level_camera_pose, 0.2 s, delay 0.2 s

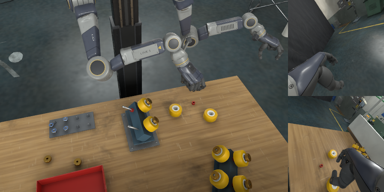R 209 744 683, 0 100 1, 81 1 -58, 16, tips 17 25 106, 18 69 108, 6 44 74, -10 40 66, -21 39 60. L 666 790 946, 20 97 -14, -94 23 26, 62, tips 15 -8 124, 24 -85 125, 6 -85 125, -10 -40 67, -21 -39 59. Base. Camera 870, 0 76 65, 100 0 0
R552686421500600501581501442016t500500500i500500500m500500500r500500500l500500500 L667697486520597486406523526062t500500500i500500500m500500500r500500500l500500500 B500500500

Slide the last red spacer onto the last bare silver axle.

R559703422500600500582500443017t501500500r500501500 Li500501500
